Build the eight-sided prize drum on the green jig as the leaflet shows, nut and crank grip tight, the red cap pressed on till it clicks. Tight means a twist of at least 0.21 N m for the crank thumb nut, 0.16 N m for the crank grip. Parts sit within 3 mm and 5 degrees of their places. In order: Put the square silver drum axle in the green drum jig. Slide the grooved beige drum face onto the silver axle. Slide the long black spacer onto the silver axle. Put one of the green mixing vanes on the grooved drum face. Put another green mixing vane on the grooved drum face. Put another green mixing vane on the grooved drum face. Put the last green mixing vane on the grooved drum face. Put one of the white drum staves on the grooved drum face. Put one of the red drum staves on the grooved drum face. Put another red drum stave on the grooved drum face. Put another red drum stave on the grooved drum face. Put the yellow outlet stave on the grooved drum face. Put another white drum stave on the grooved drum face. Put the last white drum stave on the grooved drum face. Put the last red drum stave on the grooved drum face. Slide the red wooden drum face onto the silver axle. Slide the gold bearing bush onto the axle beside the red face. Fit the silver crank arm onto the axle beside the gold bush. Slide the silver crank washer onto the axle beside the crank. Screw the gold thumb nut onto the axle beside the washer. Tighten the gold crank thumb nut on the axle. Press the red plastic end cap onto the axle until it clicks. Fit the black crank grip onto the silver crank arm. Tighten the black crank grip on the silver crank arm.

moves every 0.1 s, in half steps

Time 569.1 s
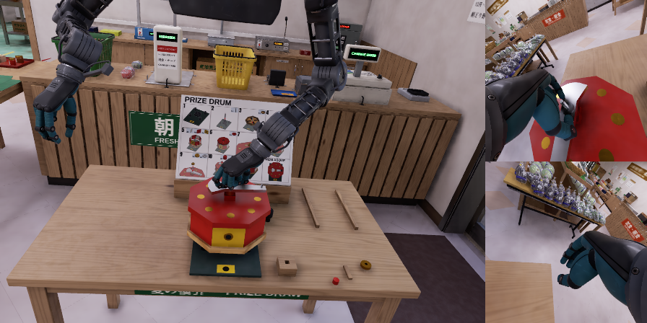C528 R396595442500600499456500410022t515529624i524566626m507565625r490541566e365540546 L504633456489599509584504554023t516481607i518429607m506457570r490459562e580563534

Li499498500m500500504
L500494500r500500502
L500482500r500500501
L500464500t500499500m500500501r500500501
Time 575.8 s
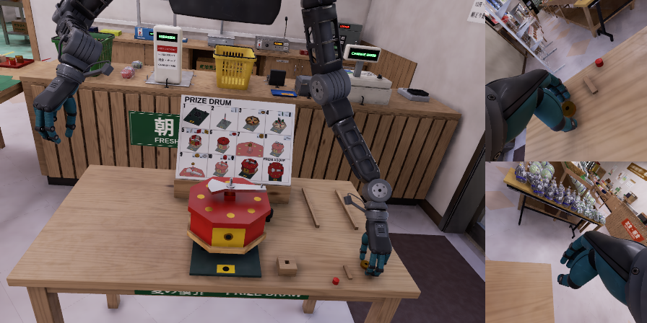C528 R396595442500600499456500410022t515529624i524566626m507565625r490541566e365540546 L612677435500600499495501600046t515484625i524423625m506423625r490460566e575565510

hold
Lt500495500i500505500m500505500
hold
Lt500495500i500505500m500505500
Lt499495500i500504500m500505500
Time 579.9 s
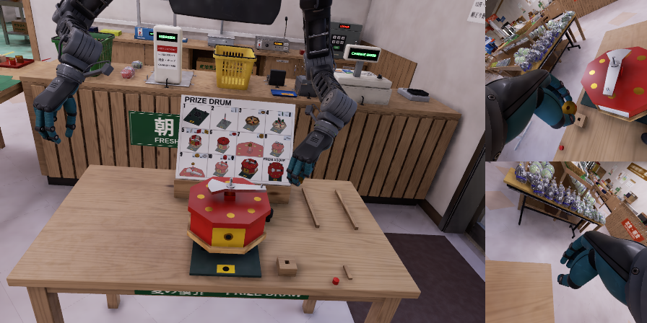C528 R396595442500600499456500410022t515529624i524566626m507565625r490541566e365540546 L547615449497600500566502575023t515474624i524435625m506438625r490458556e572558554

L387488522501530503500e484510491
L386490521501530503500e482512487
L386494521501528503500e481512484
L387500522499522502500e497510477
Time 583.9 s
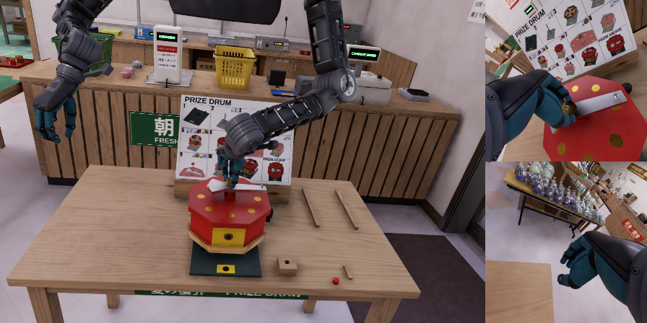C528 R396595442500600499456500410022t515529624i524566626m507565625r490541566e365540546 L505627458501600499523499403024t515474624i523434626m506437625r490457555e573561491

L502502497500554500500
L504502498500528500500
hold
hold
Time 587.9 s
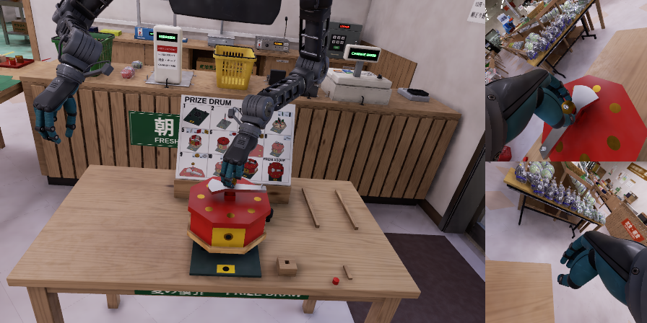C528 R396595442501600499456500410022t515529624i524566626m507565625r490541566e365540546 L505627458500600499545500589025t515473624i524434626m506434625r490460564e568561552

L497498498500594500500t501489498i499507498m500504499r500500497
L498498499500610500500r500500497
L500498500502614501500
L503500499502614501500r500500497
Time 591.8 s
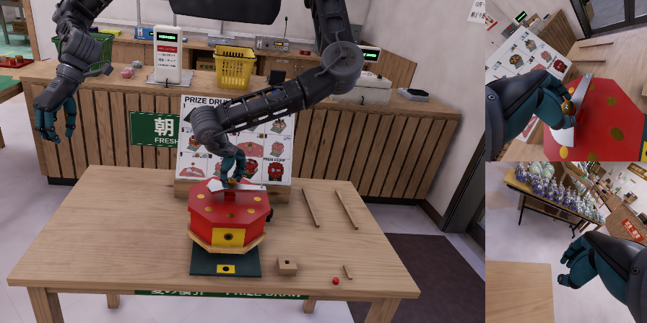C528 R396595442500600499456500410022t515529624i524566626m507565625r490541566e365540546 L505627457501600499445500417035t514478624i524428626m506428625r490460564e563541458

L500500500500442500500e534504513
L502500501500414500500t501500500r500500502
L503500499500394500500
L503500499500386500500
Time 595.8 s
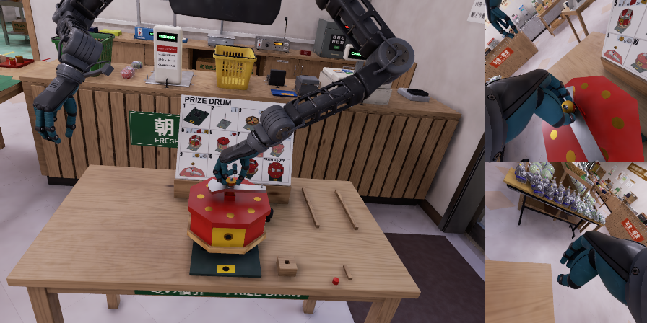C528 R396595442500600499456500410022t515529624i524566626m507565625r490541566e365540546 L505627458501600499599499486024t516473624i524435625m506433625r490458556e603538483

L499500497502592501500r500499499
L499500497502602501500
L498500499502610501500
L498500499500614500500
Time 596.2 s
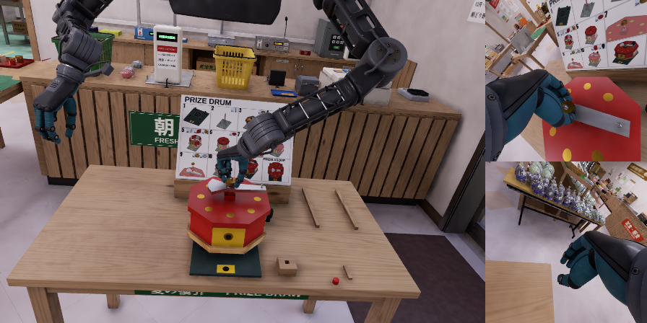C528 R396595442500600499456500410022t515529624i524566626m507565625r490541566e365540546 L505627458500600499567499426024t516472624i524435626m507433625r490457555e592538470

L498500499500614500500
L498500499501616498500
L498500499501616498500
L496500500501616498500e406490454
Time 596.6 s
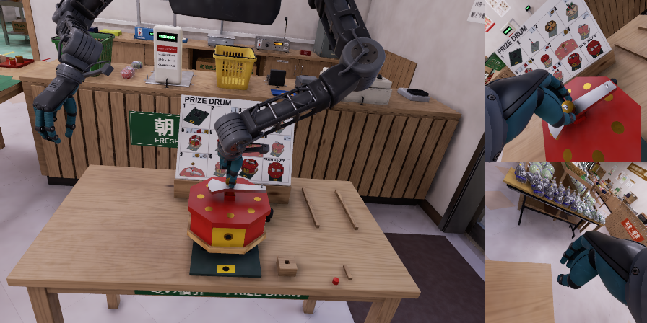C528 R396595442500600499456500410022t515529624i524566626m507565625r490541566e365540546 L505627457500600499494499400024t516473625i524435625m507433625r490457555e575538460

L497500501500614500500
L497500501500616500500
L499500502499614497500e427482474
L497500501499614497500
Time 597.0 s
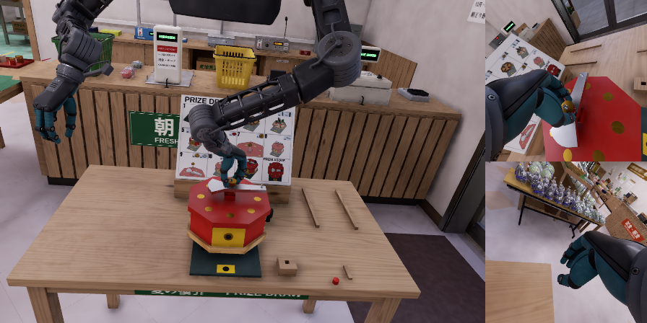C528 R396595442500600499456500410022t515529624i524566626m507565625r490541566e365540546 L505627457500600499431499427024t516473625i524435625m507433625r490457555e560535453

L499498502501600498500
L499498502500576500500
L499500502500548500500
hold
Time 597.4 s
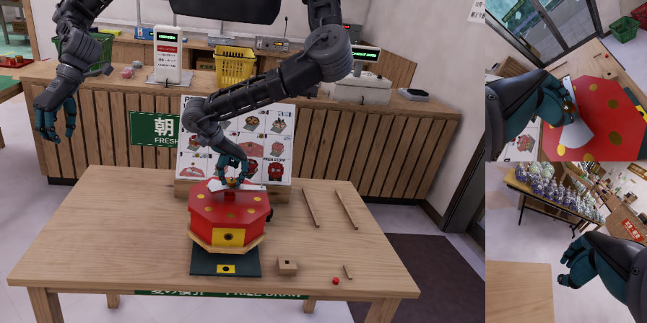C528 R396595442500600499456500410022t515529624i524566626m507565625r490541566e365540546 L505627457500600499403500476024t516473625i524435625m507433625r490457555e553532450

hold
L500500500500502500500
hold
hold
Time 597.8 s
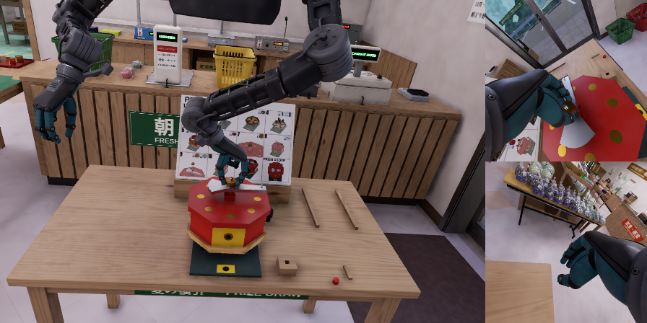C528 R396595442500600499456500410022t515529624i524566626m507565625r490541566e365540546 L505627457500600499403500477024t516473625i524435625m507433625r490457555e552532450

hold
Le491488492
Le484480488
hold
Lt499489497i499506498m500505499
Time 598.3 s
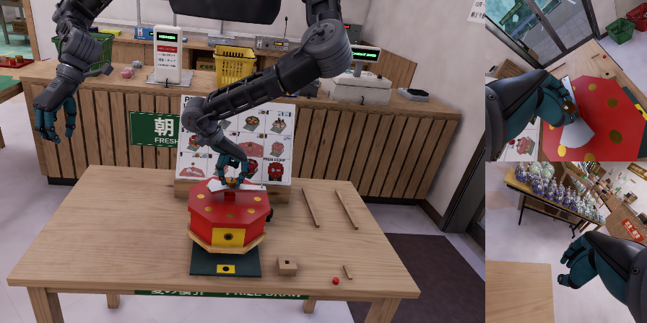C528 R396595442500600499456500410022t515529624i524566626m507565625r490541566e365540546 L505627457500600499403500477024t516473625i524435625m507433625r490457555e550529448

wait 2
Lt499493498i499503499m500503499
Lt500499500i500501500m500501500
Lt500502500i500498500m500498500
Lt500504500i500496500m500496500
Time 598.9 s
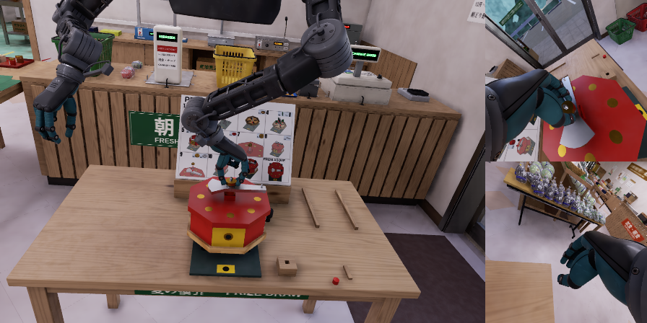C528 R396595442501600499456500410022t515529624i524566626m507565625r490541566e365540546 L505627457500600499403500477026t516474625i524434625m507432626r490457555e550529448

Lt500506500i500494500m500494500r500501502
Lm500496500r500501505
Lt500502500r500503506
Lr500502506
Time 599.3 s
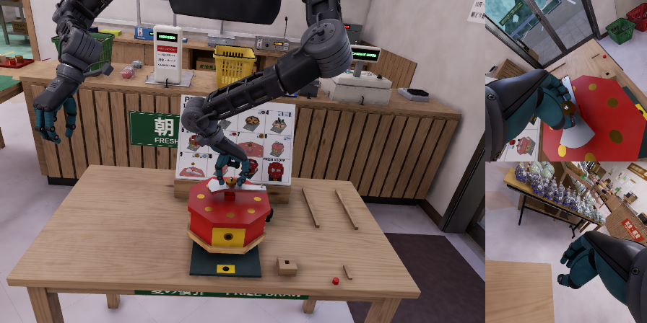C528 R396595442500600499456500410022t515529624i524566626m507565625r490541566e365540546 L505627457500600499403500477037t516479625i524428625m507427625r490459560e550529448

L500500500500492500500i499500500r500501505
L500498500500476500500r500500504
L500500500500452500500
L500500500500424500500
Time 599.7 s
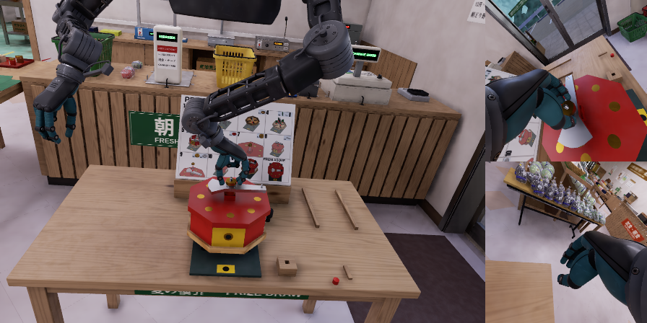C528 R396595442501600499456500410022t515529624i524566626m507565625r490541566e365540546 L505627457500600499408500462036t516479625i523428625m507427625r490460565e552531449

L503502499500400500500e547518514
L501500498500390500500
L501500498500388500500
L500500500500386500500t499500500
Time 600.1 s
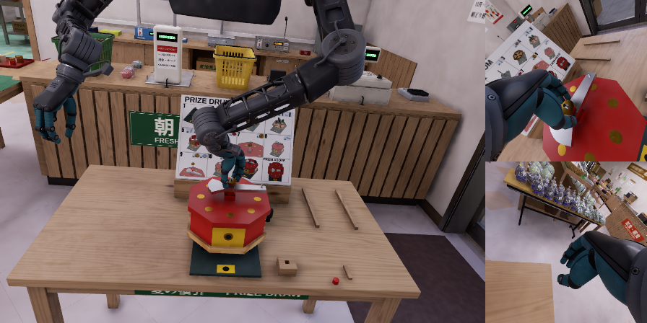C528 R396595442501600499456500410022t515529624i524566626m507565625r490541566e365540546 L505627457501600499457499410036t516479625i523428625m507427625r490460566e564534453

L503500499500386500500e586508532
L503500499500388500500
L502500501499388502500
L501500503499386502500e594500553
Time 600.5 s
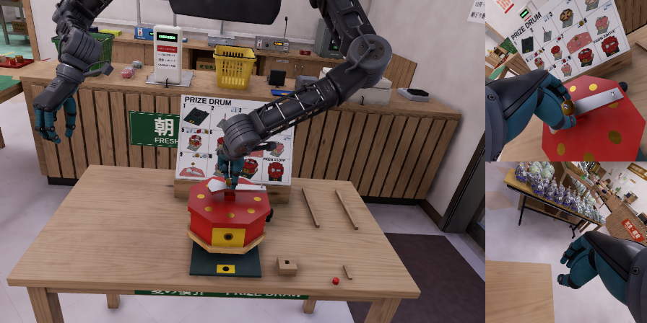C528 R396595442501600499456500410022t515529624i524566626m507565625r490541566e365540546 L505627457502600499535499406036t515479625i523428625m507427625r490460566e581536461

L502500501499388502500
L500500500499392502500
L501500503499398502500
L499498502499410502500
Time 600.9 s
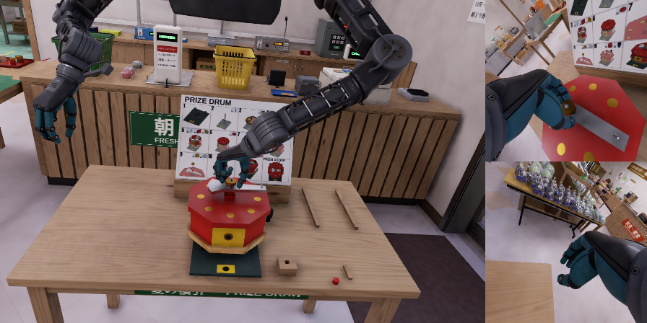C528 R396596442501600499456500410022t515529624i524566626m507565625r490541566e365540546 L505628457502600500590498456036t515479625i523428625m507427625r490460566e597535472

L499498502498422503500
L496500502498432503500
L498500503499436502500
L498500503500438500500
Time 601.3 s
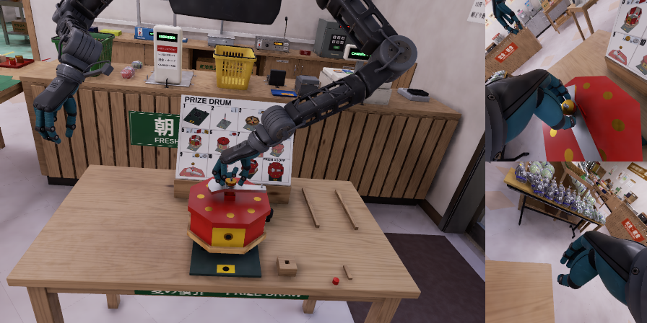C528 R396595442501600499456500410022t515529624i524566626m507565625r490541566e365540546 L505627457501600500600499506036t515479625i523428625m507427625r490460566e603537482

L498500503500436500500
L499500502500430500500
L499500502498422499500
L499500502498410499500
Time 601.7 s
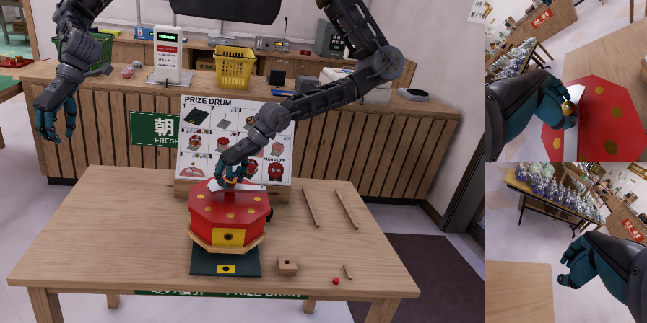C528 R396595442501600499456500410022t515529624i524566626m507565625r490541566e365540546 L505627458501600500586499552036t515479625i523428625m507427625r490460566e604546500

L499500502498400499500
L497500501498390499500e425566628
L498500499498386499500
L498500499498384499500
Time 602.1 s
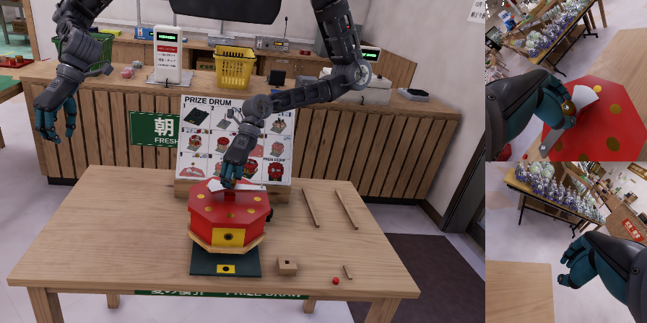C528 R396595442501600499456500410022t515529624i524566626m507565625r490541566e365540546 L505627458500600500538500592036t515479625i523428625m507427625r490460566e590559525

L499500502499386497500e366548586
L496500502499386497500
L496500500499386497500t500494500i500505500m500505500e372532517
L495500501501386498500e383524487
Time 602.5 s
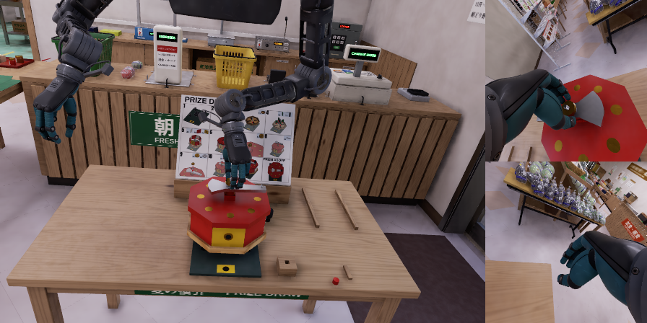C528 R396595442500600499456500410022t515529624i524566626m507565625r490541566e365540546 L505627457499600499461501592036t515479625i523428625m507427625r490460566e564566537

L497498498499398497500i500505500m500505500
L496498500501422498500t501500500i500505500m500506500
L495498501501450498500t502499500i500505500m500505500
L498498499501476498500t501498500i500501500m500501500
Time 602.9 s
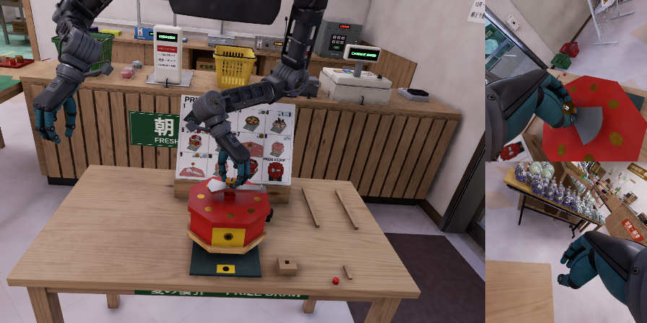C528 R396595442500600499456500410022t515529624i524566626m507565625r490541566e365540546 L505627457500600498412501548027t515476625i524435626m507434626r490460566e546568535

Lt500492498i500501499m499502498
Lt500488497i500503499m499504498r500499498
Lt501487496i499505498m500506497r500500497
Lt500489497r500500497
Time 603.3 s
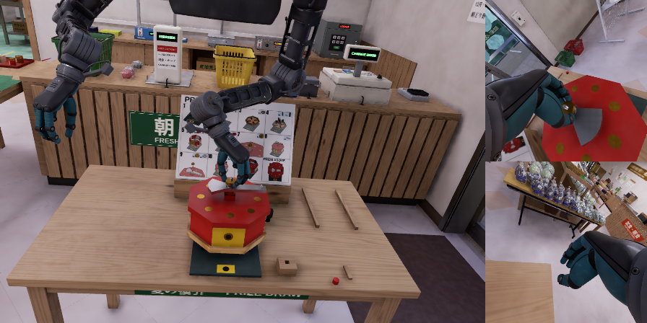C528 R396595442500600499456500410022t515529624i524566626m507565625r490541566e365540546 L505627457501600499411501545024t515473624i524435625m506434625r490459564e545568535

L500500500500514500500i499506499m500507498r500500497
L500500500500532500500t500489498r500500497
L502498501500562500500r500500497e581500497
L502500501502590501500
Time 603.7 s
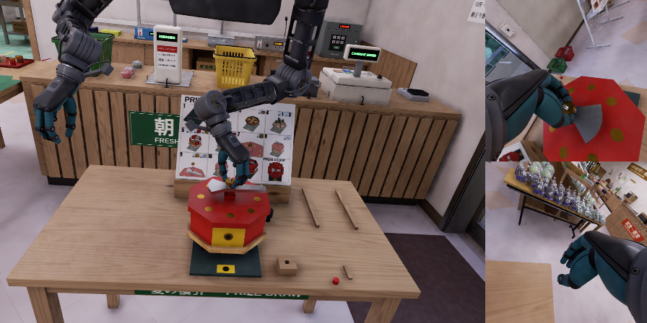C528 R396595442500600499456500410022t515529624i524566626m507565625r490541566e365540546 L504627457501600499422502563024t515473624i524435626m506434626r490460560e552568535

L502500501502608501500i499505498r500499497
L500500500500612500500e641472465
L500500500499614502500
L502500501501614503500t499488497r500499498
